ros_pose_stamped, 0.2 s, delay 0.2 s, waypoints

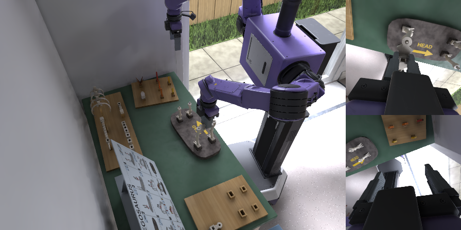R 429 -290 1114, 0 0 -100, 0 -100 0, 94. L 392 134 959, 0 0 -100, 29 -96 0, 22. Base. Camera 661 829 1822, -12 -67 -74, -98 22 -4
right_pose: {position: {x: 0.4288, y: -0.2903, z: 1.1141}, orientation: {x: 1.000, y: 0.000, z: 0.000, w: 0.000}}
right_gripper: {position: 0.0940}
left_pose: {position: {x: 0.3919, y: 0.1343, z: 0.9591}, orientation: {x: -0.990, y: -0.144, z: 0.000, w: 0.001}}
left_gripper: {position: 0.0217}
base: {forward: 0.0000, left: 0.0000, turn_left: 0.000}

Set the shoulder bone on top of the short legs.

right_pose: {position: {x: 0.4287, y: -0.2903, z: 1.1142}, orientation: {x: 1.000, y: 0.000, z: 0.000, w: 0.000}}
left_pose: {position: {x: 0.3921, y: 0.1344, z: 0.9634}, orientation: {x: -0.990, y: -0.144, z: 0.000, w: 0.001}}
left_gripper: {position: 0.0404}
